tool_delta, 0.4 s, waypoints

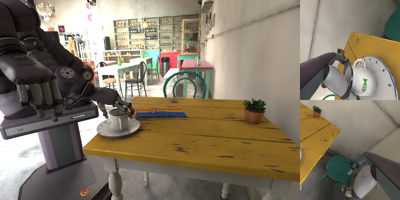R -259 150 365, 0 100 0, 91 0 -43, 19, tips 15 17 139, 15 67 140, 6 35 80, -9 32 70, -22 32 63. L -146 276 635, 32 84 43, -93 19 31, 108, tips 15 20 139, 24 -104 141, 6 -104 141, -9 -32 70, -22 -32 63. Camera 343, -1 31 95, 100 3 0

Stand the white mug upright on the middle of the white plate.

R500500500500500500499t500499500i500501500m500500500r500500500l500500499 L455481440500500500499t500500500i500500500m500499500r500499499l500500499
